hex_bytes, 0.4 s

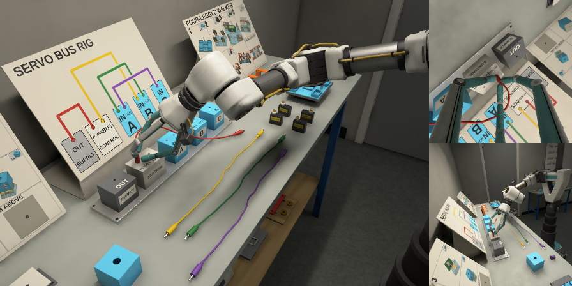R -192 512 686, -65 75 9, -75 -66 10, 12, tips 0 -18 200, 8 5 196, -9 4 196. Base. Camera 610, 0 57 82, 100 1 0

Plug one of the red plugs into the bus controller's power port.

8008176B4800800800CE38007E68008068057FD7CB82B804800800800
